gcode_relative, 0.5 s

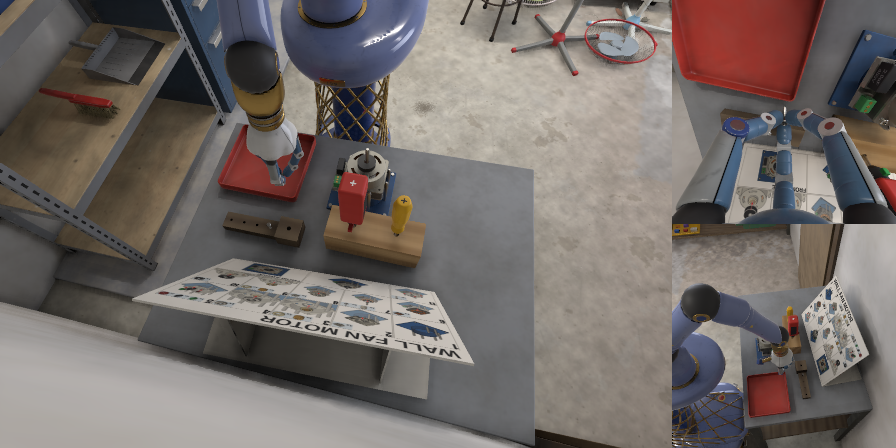R 477 -9 105, 5 -2 -100, 31 95 0, 5, tips 0 -10 147, 9 6 147, -10 6 147. Base. Camera 830 219 688, -41 -14 -90, -23 97 -5

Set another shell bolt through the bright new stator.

G91 G1 X-65.8 Y82.9 Z44.2 A-1.3 B-3.1 C2.7 S0.0
